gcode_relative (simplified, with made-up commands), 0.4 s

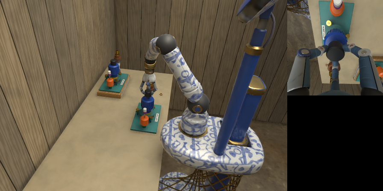R 346 -297 229, 0 0 -100, 88 -48 0, 40, tips 0 -28 146, 25 15 146, -22 13 146. Base. Camera 223 904 1042, 10 -81 -57, -99 -15 3

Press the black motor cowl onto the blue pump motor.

G91 G1 X1.1 Y0.2 Z-20.1 A0.0 B0.0 C0.0 S24.7
